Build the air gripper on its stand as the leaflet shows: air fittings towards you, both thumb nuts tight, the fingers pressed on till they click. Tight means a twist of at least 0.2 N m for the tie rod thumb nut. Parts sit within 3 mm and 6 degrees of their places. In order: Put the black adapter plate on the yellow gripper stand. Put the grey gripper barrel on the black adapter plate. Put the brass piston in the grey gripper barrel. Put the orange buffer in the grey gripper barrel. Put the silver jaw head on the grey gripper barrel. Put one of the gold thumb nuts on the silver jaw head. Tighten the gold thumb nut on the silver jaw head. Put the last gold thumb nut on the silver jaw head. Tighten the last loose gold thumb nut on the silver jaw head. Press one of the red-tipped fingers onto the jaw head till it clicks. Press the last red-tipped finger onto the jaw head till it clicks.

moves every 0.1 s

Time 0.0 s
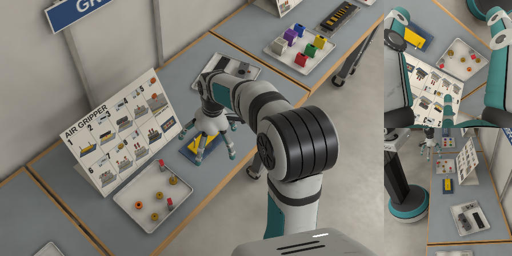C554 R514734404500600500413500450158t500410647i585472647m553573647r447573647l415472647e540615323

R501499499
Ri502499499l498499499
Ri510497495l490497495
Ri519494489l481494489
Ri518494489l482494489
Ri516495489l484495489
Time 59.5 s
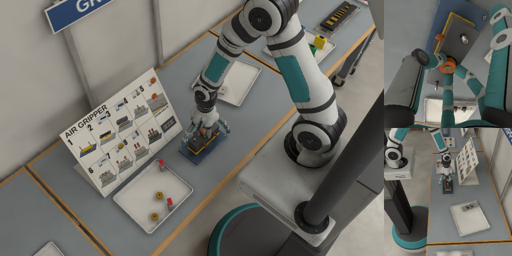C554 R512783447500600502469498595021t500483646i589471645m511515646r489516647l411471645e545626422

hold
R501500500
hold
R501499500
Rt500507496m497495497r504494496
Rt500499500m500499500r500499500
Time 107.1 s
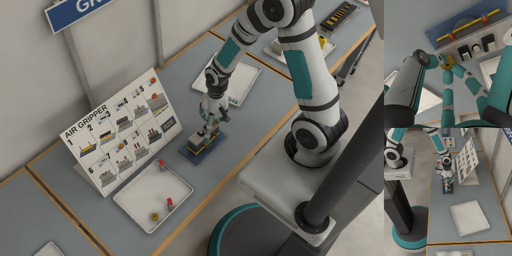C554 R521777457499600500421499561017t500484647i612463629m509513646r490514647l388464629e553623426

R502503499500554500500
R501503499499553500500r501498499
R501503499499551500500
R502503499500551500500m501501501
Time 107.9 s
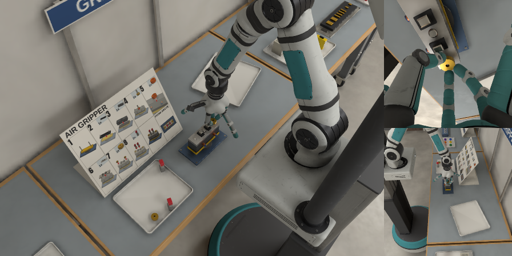C554 R521778458500600501556499583020t500481648i612463629m511515647r491515647l388464629e553623426

R501502499500552501500m499499499r499495499
R501502499500553501500m499498499
R501502499499554501500t500503498r499494498
R501502499499554500500t500504498m498498499
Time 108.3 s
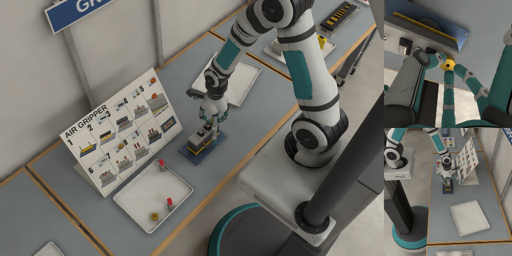C554 R521778458500600501598499521020t500482648i612463629m511514647r491515647l388464629e553623426

R501502499500554500500r498493499
R501502499500554500500m498498499r498493499
R501502499500543501500t500505498
R500502499500522501500m497497499
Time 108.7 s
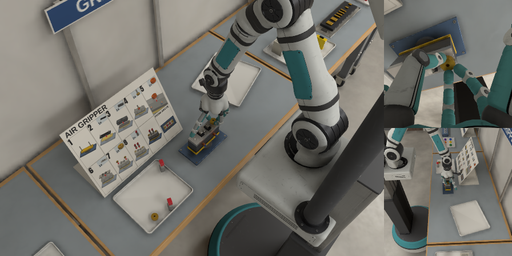C554 R521778457501600500587499451019t500482648i612463629m511514647r491514647l388464629e553624426

Rt500506497r498493498
hold
Rt500507497m497497498
R500500499r498493498
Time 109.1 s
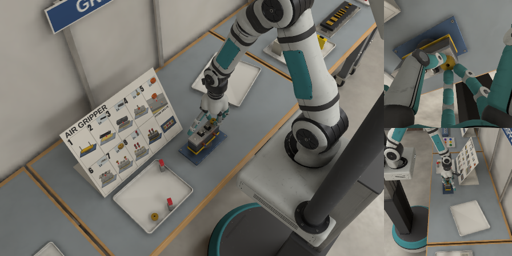C554 R521778457501600500584499446019t500482647i612463629m511514647r491514647l388464629e553624426

R500497499
R500496499500489500500t500507497m496497498r498493498
R501498499500468500500m497497498
R501499500500453500500t500498501r501500500
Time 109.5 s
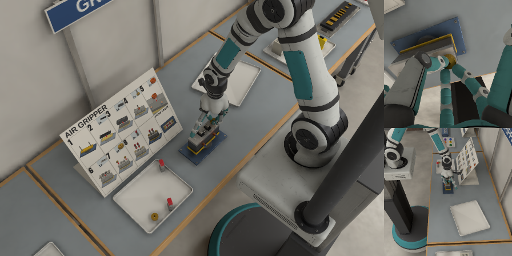C554 R521777457501600501594499465012t500488645i612463629m508514647r488508645l388464629e553623425

R501499500500448500500t500497501r500501500
R501499500500447500500t500496502m500497499r501503501
R501499500500447500500t500497501r501503501
R501499500500448500500m502496499r503504501
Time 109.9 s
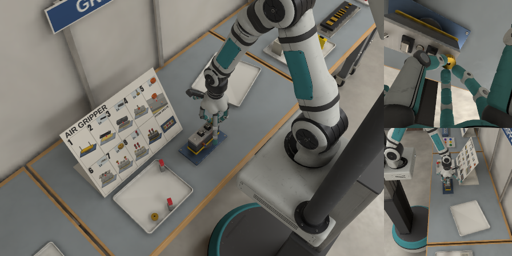C554 R521777457501600501591499541015t500485646i612463629m508513646r488510646l388464629e553623425

R501500500500449500500
R501500499500450501500
R501499499500450501500r500501500
R501499500500449500500m500498499
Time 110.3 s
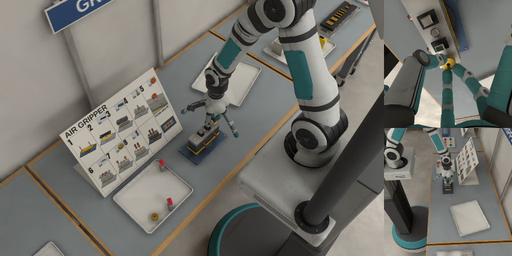C554 R521777457499600501539499592016t500484646i612463629m509512646r490513647l388464629e554623425

R501500500500449500500r501501500
R502500500500450500500m500499500
R502499500500450500500m500501500
R501500500500449500500m500502501
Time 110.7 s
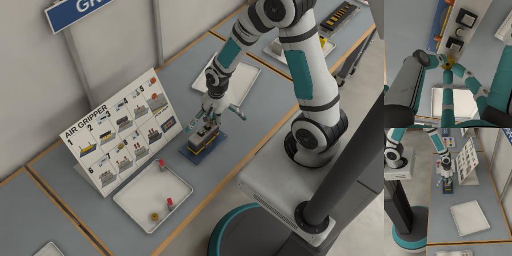C554 R521777457499600500465499594015t500484646i612463629m510511646r491513647l388464629e554623425

R501500500500448500500
R502499500500448500500
R502499499500448500500
R501499499500447500500
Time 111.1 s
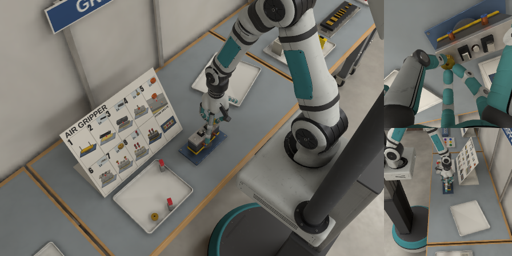C554 R521777457499600499410500543016t500484646i612463629m509513647r491514647l388464629e554623425

R501499500501447500500
R501499500501447500500
R501500500500447500500
R501500500500447500500
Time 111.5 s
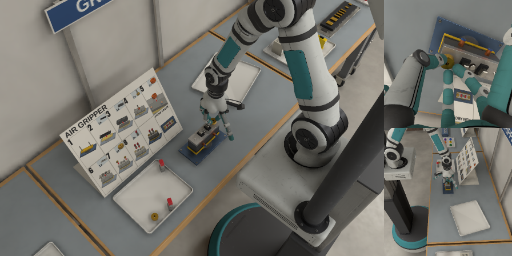C554 R521777457500600499406499466016t500484646i612463629m509513647r491514647l388464629e554623426

R502499500500447500500
R501499500500447500500
R501499500500448500500
R501499499500448500500
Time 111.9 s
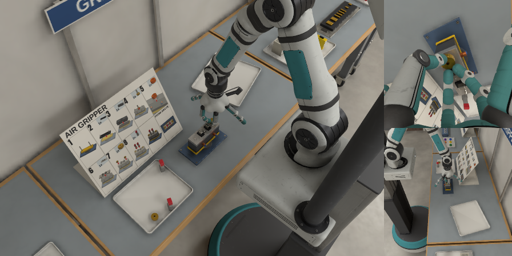C554 R521777457501600499457499410016t500484646i612463629m509513647r491514647l388464629e553623426

R501499499500447500500
R502500500501447500500
R502500500501447500500
R501500500500452500500
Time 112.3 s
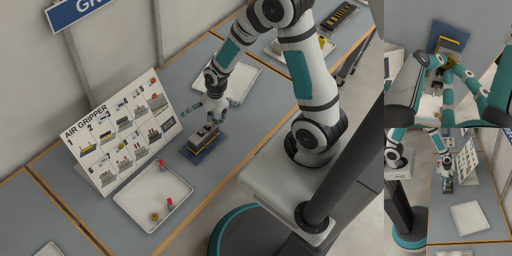C554 R521777457501600500524500403016t500484646i612463629m509513647r491514647l388464629e553623425

R501502500500471500500
R501504500500495500500
R501504500500523501500
R501503500500544501500
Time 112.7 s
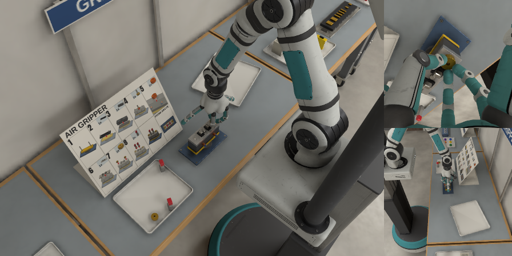C554 R521777457501600500544500410016t500484646i612463629m509513646r491514647l388464629e553623426

R501503500500553500500m501501501
R501503500499554500500t500499501r499499500
R502503500499554501500
R502503500500554500500
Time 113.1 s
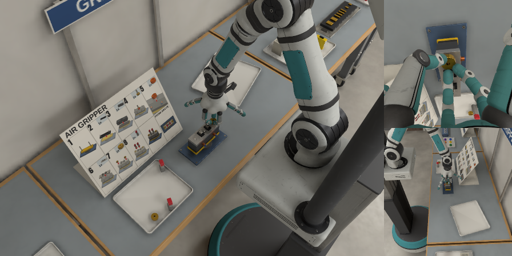C554 R521777457500600499470499405016t500484646i612463629m510512646r490513647l388464629e553623426

R502503499500554500500m500502502
R502503499500555500500r501500500
R502503499500555500500
R502503499499554500500
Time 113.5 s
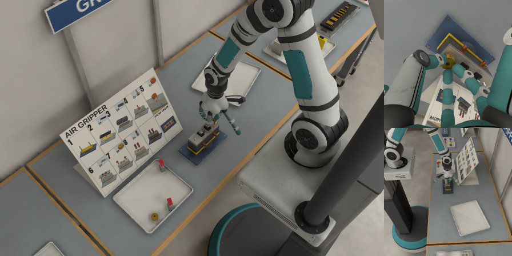C554 R521777457500600499411500454016t500484647i612463629m509512646r490513647l388464629e553623426

R502503499499554501500m502503502
R502503499500554500500
R502503498500554500500
R502503498500554500500m502503502
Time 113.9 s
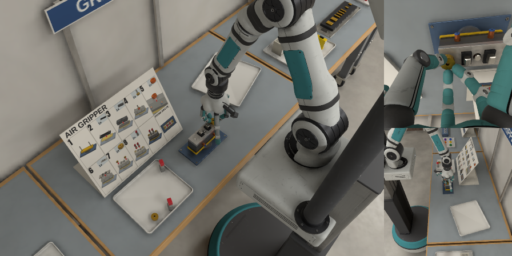C554 R521777458499600500405499530016t500484647i612463629m509513647r490513647l388464629e553623426

R502503499500555501500r500500499
R501503499499554501500r500499499
R501502499499553500500t500498501m501500500
R501502499500552500500m500500499
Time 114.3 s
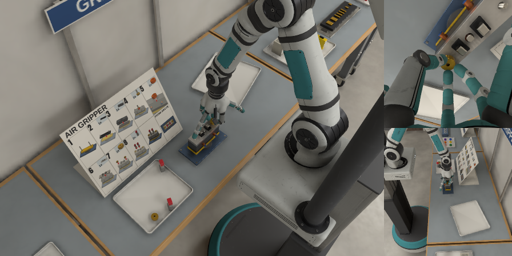C554 R521777458499600500453500588018t500485646i612463629m511515648r490514647l388464629e553623426

R501502498500552500500m500499499
R501502499500552501500r501498499
R501502499500552501500t500498501m499499499
R502501499500552500500m498498498
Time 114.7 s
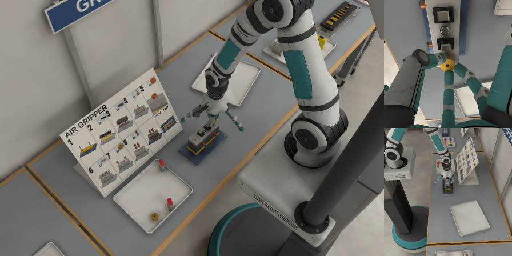C554 R521778458499600501526499597020t500481648i612463629m511515648r492516646l388464629e553623426

R502501499499552500500t500501500m498498499r498496500
R502501498499552500500t500502499
R502501498500553500500r497495500
R501501498500553500500t500503499r496494500
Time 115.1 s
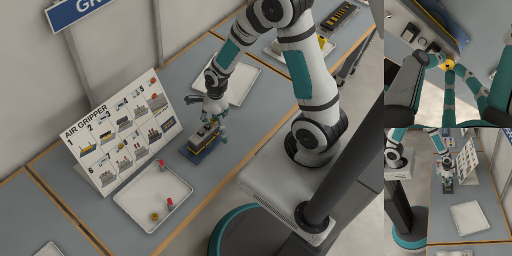C554 R521778458501600501585499553019t500482648i612463629m511513647r493516646l388464629e553623426

R501501498500554501500t500503499
R501502498500554501500m497499500
R501502498500555500500t500503498m497499499
R500502499500554500500r495494499
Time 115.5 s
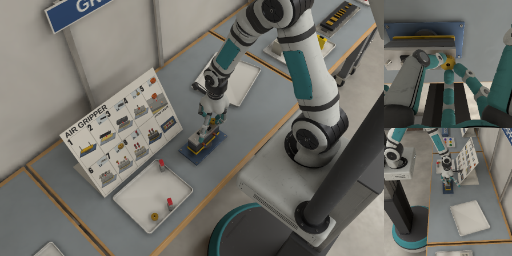C554 R521778457501600501597499478018t500482647i612463629m511513647r491514647l388464629e553623426

R501502499500539501500m496499498
R501501499500518501500t500503499
Rt500503499m494500499r500497499
Rm495499499r500498499
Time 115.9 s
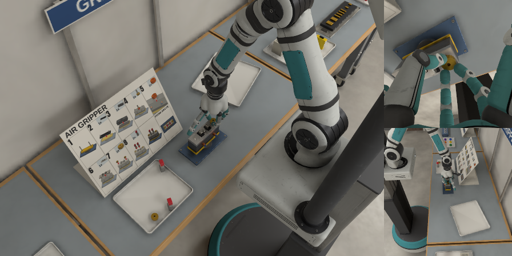C554 R521778457501600501584500446018t500484647i612463629m511514647r486510647l388464629e553623426

Rt500502499m495500498r500499499
R501498500t500498499m497503498r498503499
R501494500500500500500t500493499m499506498r496507499
R501493500500485500500t500492500m502506499r499509501
R502495500500464500500t500494501m505503501r501507501
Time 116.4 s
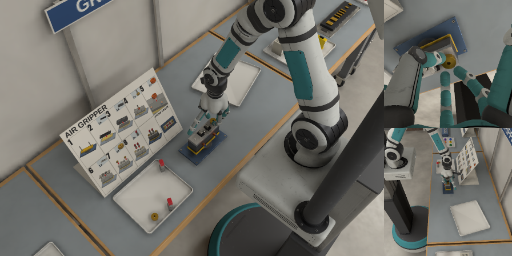C554 R521776457501600501586500448023t500480646i612463629m509517645r484513645l388464629e554622425

R502498500500451500500t500498501
R501500500500447500500m503500501
R501500500500447500500r500501500
R501499500500448500500
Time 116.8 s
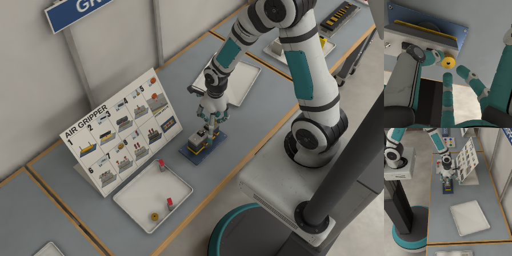C554 R521776457500600501596499527030t500476647i612463629m513519646r486518646l388464629e554622424

R502499500500449500500
R502499500500450500500
R501499500500450500500
R501499500500449500500
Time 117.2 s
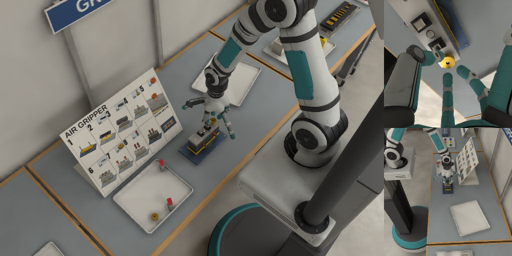C554 R521776457500600501552499585031t500476647i612463629m513519646r486519646l388464629e554622424

R502500500500449500500
R502500500500449500500
R501499500500449500500
R501499500500449500500
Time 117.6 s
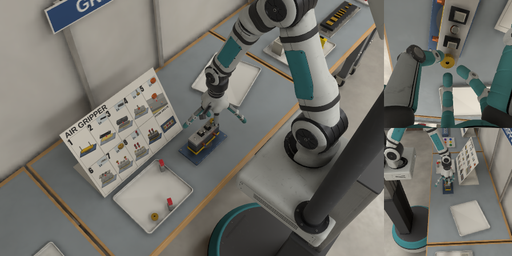C554 R521776457499600500479499598031t500476647i612463629m513519646r486519646l388464629e554622425

R501499500500449500500
R502499499500449500500
R502499499500450500500
R502501500498457500500
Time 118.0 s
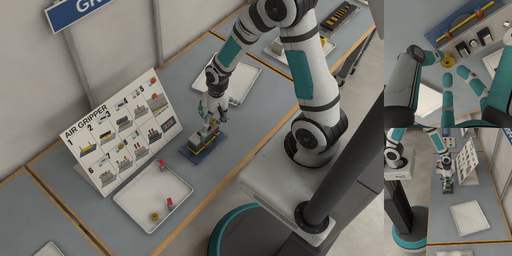C554 R521776457499600500423500564031t500476647i612463629m513519646r486519646l388464629e555622425

R501505501494476501500
R501508501491493501500
R501508501493500500500
R501506501496500500500
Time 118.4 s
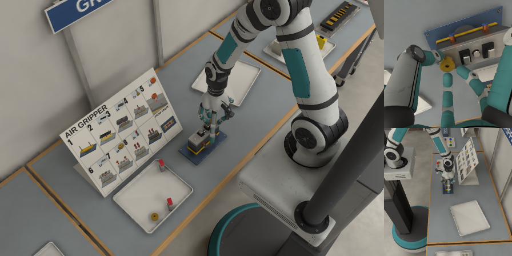C554 R521779458499599489408503539031t500476647i612463629m513519646r486519646l388464629e553625430

R501503499
hold
hold
hold
Rt500503500m499498500r502499500
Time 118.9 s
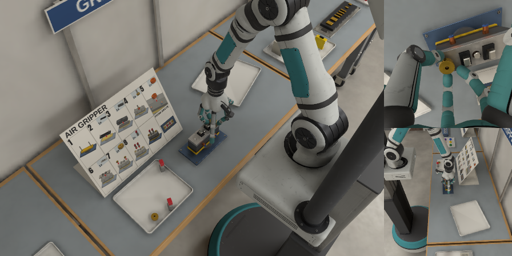C554 R521779457499599488408504538031t500477647i612463629m513519646r486519646l388464629e552626431

Rt500505500m498496500r503497500
Rt500505500
Rt500505500m498496500r503496500
Rt500500499m497496500r503496500
Rt500500499r499500500
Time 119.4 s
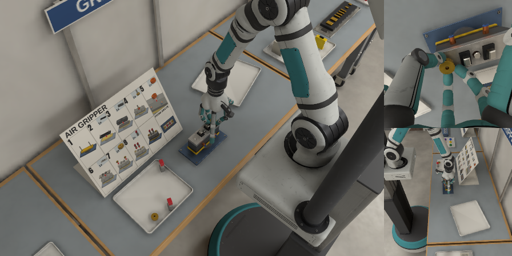C554 R521779457499599488408504538023t500481647i612463629m511515646r488516647l388464629e552626431

Rt500504498m499499499r502497498
Rt500515493i497501503m494493494r506491494l502500502
Rt500520489i494502505m492489491r510487491l504501504
Rt500519490m492488492l506502505
Rt500517491i494502505r510487492l506502505
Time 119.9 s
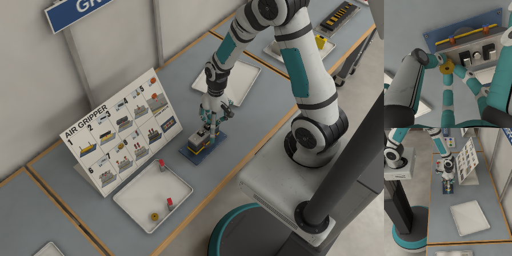C554 R521780457499599488408504538020t500483646i608465633m510514646r489516646l390464632e552626431

R501499501500502501500i494502505m492489493l506502505
R501499501500508501500i494502505l506502505
R501499500500512500500t500517490i494502504r509487492l506502504
R501499500500514500500t500519488i494502504m489488491r509485490l506502504
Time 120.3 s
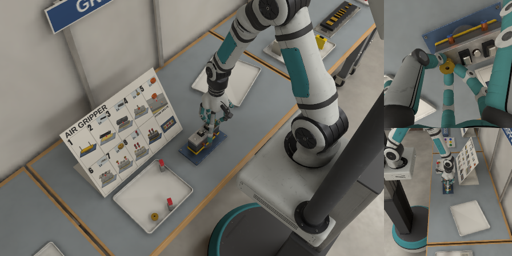C554 R521780457498599488412504547020t500482647i601467638m511513646r490516646l398467638e553626431

R501499500500514500500t500522486i494502504m488486489r509483489l506502504
R501499500500514500500t500524485i494502504m486485488r510481488l507502504
R501499500500515500500i494502503r509480488l507502504
R501499500500515500500l507502504
